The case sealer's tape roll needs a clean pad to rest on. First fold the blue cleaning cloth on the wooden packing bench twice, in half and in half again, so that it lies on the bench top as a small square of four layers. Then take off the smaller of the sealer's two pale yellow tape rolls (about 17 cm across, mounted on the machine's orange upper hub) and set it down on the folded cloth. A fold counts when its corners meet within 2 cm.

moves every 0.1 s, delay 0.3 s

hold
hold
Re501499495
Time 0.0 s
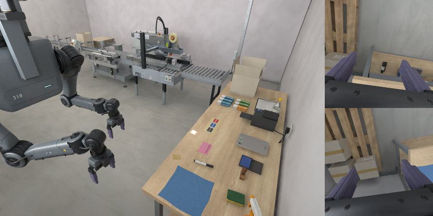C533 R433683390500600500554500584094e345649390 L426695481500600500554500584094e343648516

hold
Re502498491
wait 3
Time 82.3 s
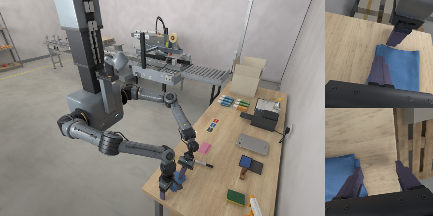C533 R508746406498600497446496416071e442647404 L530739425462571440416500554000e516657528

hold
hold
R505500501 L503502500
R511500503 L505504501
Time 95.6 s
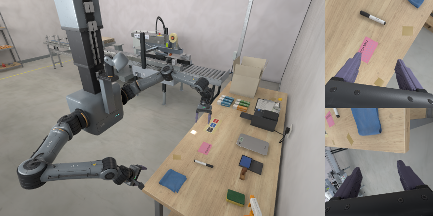C533 R473719416535574557461567436077e375650365 L573690506493596471403500522074e512620565

hold
hold
hold
hold
hold
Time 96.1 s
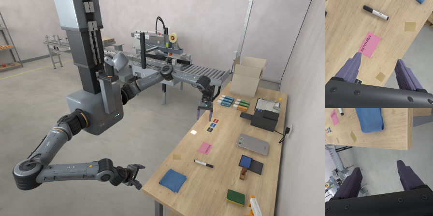C533 R471717417537571560463570439077e370651365 L576687510494597475402500520074e511618562

R501500500
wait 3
R500499500 L500499500
R500495500e501493500 L500495500e500495502
R500490499e501488500 L500490500e500489502
R500486499e501484500 L500485500e500484502
R500482500e500481500 L500481500e500481501
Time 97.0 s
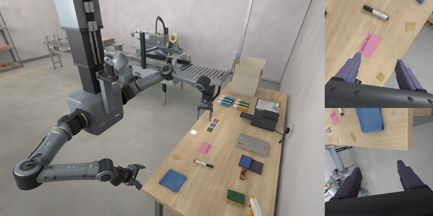C533 R471717417537571560463570439077e371651365 L576687510494597475402500521074e511618562

R500477500e500477500 L500477500e499478500
R500473500e500476500 L500474499e498476499
R500473500e499477500 L500473499e499476499
R500475500e500478500 L500475500e499477500
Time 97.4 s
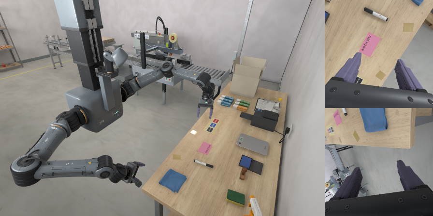C533 R471711417537571560463570439077e371644365 L576680510495597475402500520074e512611563

R500478500e500478500 L500478501e500478500
R500479500e501478500 L500479500e500479501
R500479500e501478500 L500479500e500479501
R500478500e500478500 L501478500e499478500
